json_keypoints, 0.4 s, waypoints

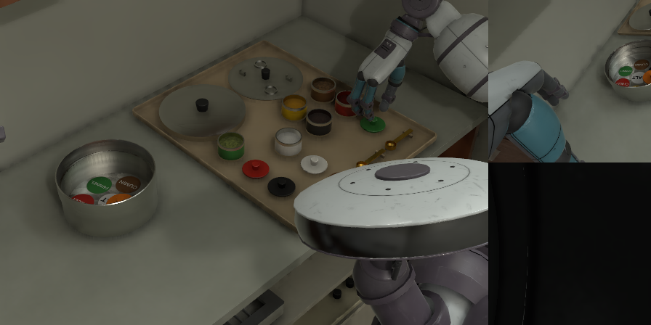R 437 -673 60, 0 0 -100, 43 90 0, 27, tips 22 35 153, 30 81 154, 6 82 155. L 806 106 264, 0 1 -100, -71 70 0, 119, tips 21 14 152, 30 -130 154, 6 -130 154. Base. Camera 22 596 1047, 38 -64 -66, -86 -51 0
{"right": {"points": [437.6, -672.7, 179.5, 427.3, -693.8, 59.5, 447.2, -651.6, 59.5], "thumb": [21.5, 34.5, 153.4], "index": [30.0, 81.3, 154.4], "middle": [5.7, 81.8, 154.8]}, "left": {"points": [805.8, 105.6, 383.9, 756.5, 155.2, 264.2, 855.2, 57.3, 263.7], "thumb": [21.4, 13.5, 151.9], "index": [29.9, -129.6, 153.6], "middle": [5.8, -130.1, 154.5]}, "base": [0.0, 0.0, 0.000]}

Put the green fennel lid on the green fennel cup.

{"right": {"points": [436.8, -673.6, 154.5, 426.4, -694.7, 34.5, 446.4, -652.4, 34.5], "thumb": [21.4, 34.7, 153.4], "middle": [5.7, 81.9, 154.8]}, "left": {"points": [805.6, 105.3, 384.1, 756.3, 154.9, 264.3, 855.0, 57.0, 263.9]}}
